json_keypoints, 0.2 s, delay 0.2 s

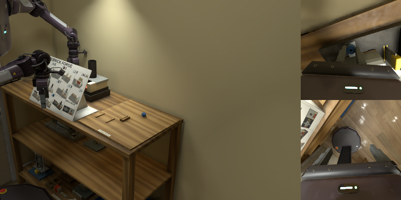R 288 -106 188, 0 0 -100, 0 -100 0, 110. L 399 606 79, 0 0 -100, 30 -96 0, 25. Base. Camera 488 -1410 776, 21 89 -41, 98 -21 6
{"right": {"points": [288.3, -106.3, 307.6, 288.0, -41.5, 187.5, 288.0, -171.5, 187.7]}, "left": {"points": [398.7, 606.4, 199.1, 405.8, 584.7, 79.2, 392.3, 628.1, 79.1]}, "base": [0.0, 0.0, 0.000]}

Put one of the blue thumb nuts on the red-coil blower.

{"right": {"points": [288.4, -106.3, 307.5, 288.0, -41.3, 187.5, 288.0, -171.3, 187.6]}, "left": {"points": [399.1, 608.2, 198.7, 394.6, 598.8, 78.7, 403.7, 616.8, 78.7]}, "base": [0.0, -0.1, 0.000]}
